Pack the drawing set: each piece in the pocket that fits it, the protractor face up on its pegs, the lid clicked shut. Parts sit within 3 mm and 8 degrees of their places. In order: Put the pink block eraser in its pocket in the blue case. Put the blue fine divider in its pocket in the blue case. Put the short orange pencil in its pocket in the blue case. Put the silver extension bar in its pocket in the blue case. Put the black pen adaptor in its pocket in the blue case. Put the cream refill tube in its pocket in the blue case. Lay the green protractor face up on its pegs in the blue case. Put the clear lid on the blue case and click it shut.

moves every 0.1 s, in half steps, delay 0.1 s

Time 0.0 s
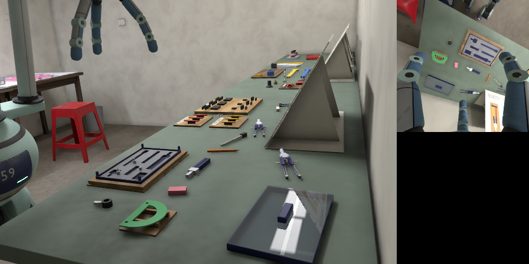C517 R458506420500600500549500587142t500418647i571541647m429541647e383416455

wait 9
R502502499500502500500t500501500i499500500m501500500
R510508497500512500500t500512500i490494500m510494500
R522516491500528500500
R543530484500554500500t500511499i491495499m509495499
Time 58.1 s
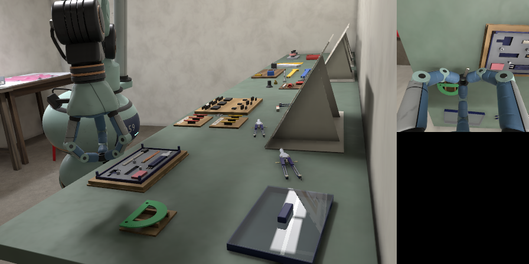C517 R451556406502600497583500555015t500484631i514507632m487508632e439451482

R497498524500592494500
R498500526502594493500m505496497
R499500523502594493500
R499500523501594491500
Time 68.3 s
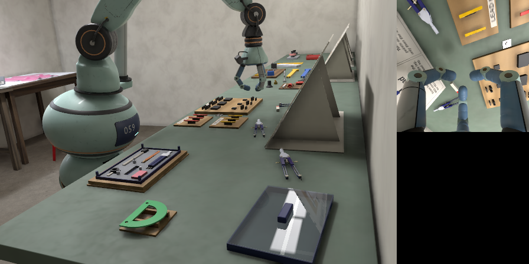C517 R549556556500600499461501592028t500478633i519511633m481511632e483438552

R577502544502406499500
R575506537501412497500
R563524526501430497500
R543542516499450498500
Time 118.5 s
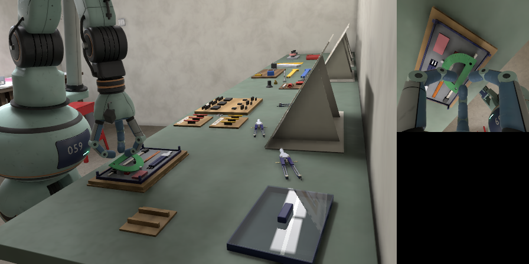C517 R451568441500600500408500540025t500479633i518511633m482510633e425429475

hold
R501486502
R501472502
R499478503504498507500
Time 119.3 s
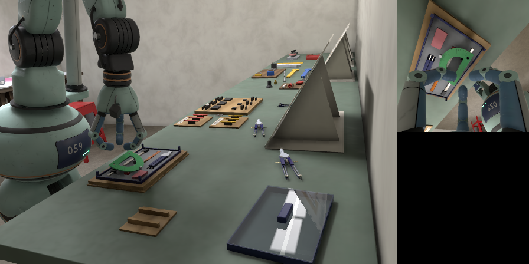C517 R450563442484598508408483536027t500479633i519510632m481511633e427429476

R499500503511496520500
hold
hold
hold
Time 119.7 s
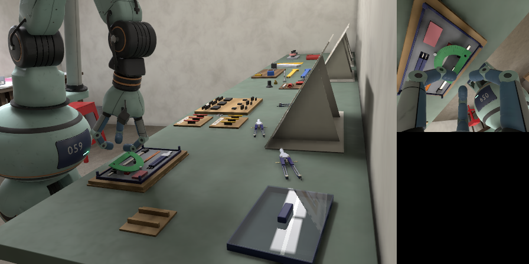C517 R449563443473595514410470532027t500479633i519510632m481511633e431434472

R500516500
R500530500
R500530500
R499524498
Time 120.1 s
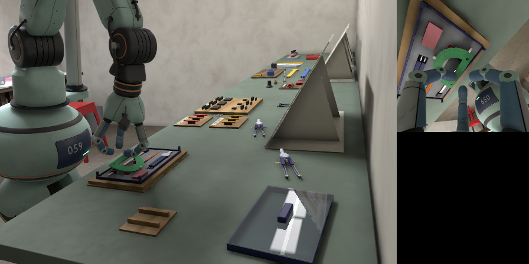C517 R449567443473595514410470532027t500479633i519510632m481511633e433436471

R499516498
R500508500
hold
hold
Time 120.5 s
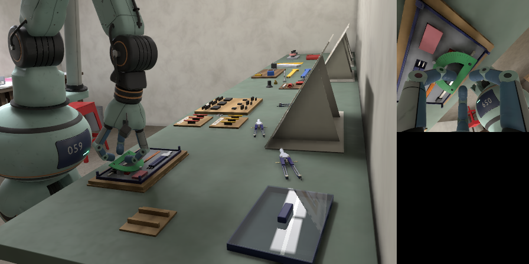C517 R449570443473595514410470532027t500479633i519510632m481511633e434438469

R500500500
hold
Rt500506500i496498500m505497500
hold
Ri496498500
Rt500504500i496498500m505497500
Rt500499500i495497500m505497500
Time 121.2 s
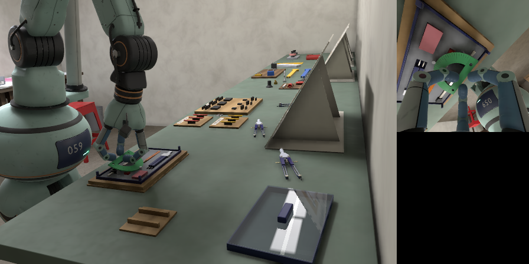C517 R449570443473595513410470532018t500484633i516509633m485509633e434438469

Rm505497499
Ri494496499m506496498
Ri495496499m506496499
Ri495497499
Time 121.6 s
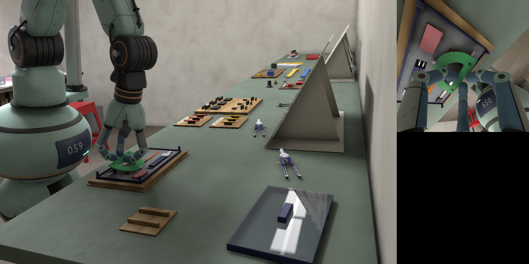C517 R449570443473595513410470532014t500482633i512507633m489507634e434438469

Ri495496499m505496499
Ri494496499m506496499
hold
Rt500504497i497497496m503497496
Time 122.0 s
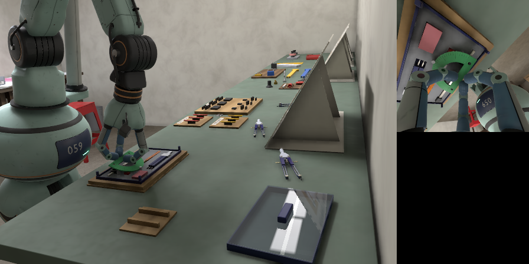C517 R449570443473595513410470532009t500481634i508506634m492506634e434438470

Rt500506496i495496494m505495494
Rt500507496i494495493m506495493
hold
hold
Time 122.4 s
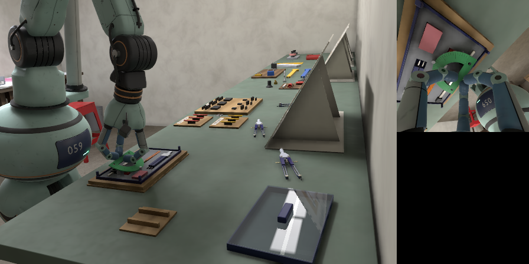C517 R449570443473595513410470532008t500482633i507506633m493506633e434438470

R502498499
R502494499499500498500
R502496499496502493500
R502498499493502485500
R503500497489502478500
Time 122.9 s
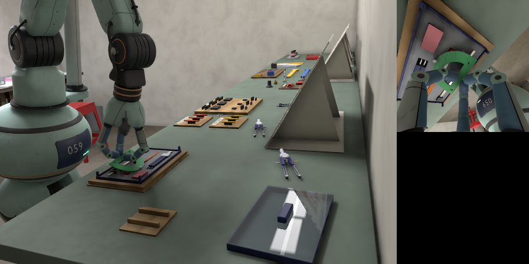C517 R450569443475596512410472533008t500482634i507506633m493506633e433437470

R504500494487504473500
R506500494486504469500
R508500493485504467500t500504497m507494495
R510500493486504469500t500502499i494494496m506494496
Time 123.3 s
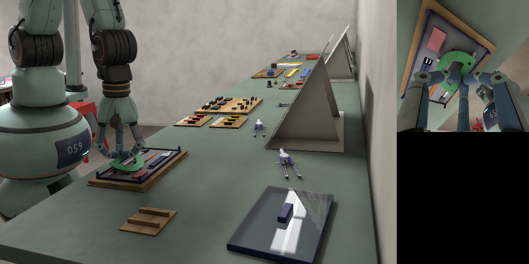C517 R450569442494600504407492537004t500487630i506506632m494506632e428431473

R502502499501500502500t500501500
hold
Ri495496497m505496498
Rt500499501i496497497m504496498
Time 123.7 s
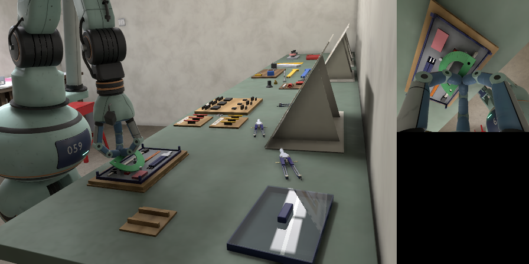C517 R450569442499600502407498537001t500489630i506505632m495504631e426430474

hold
Ri495497497
R505498496t500498501i498498498m502498498
R505492496t500495502i504502500m495502500
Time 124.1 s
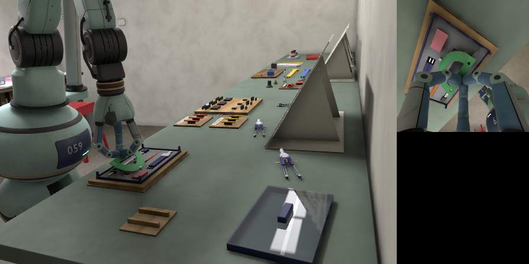C517 R450569442499600502407498537001t500489630i506504632m495504632e426430474

R504494499497500499500t500491503i511506501m488506501
Rt500492502i512506501m487507501
R500500500497500499500i509505501
R500500500
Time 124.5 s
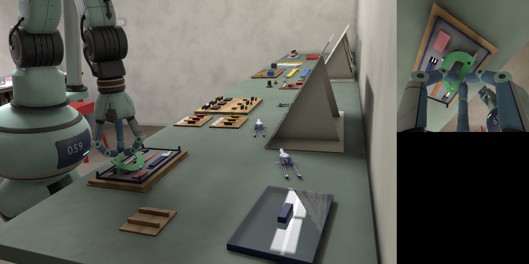C517 R451567442500600501407500537018t500481633i514508632m486508632e425429475

Rt500499500
hold
hold
R500490500
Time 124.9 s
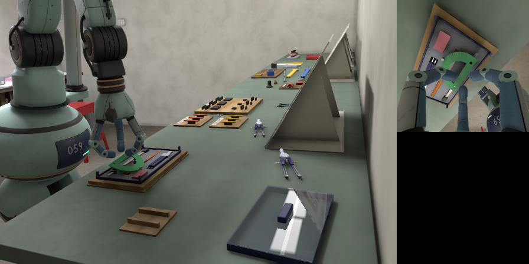C517 R451567442500600500407500537027t500478633i518511633m481511632e425429475

R500476500
R500474500504500505500
R500486500507498515500
R501496502512498525500
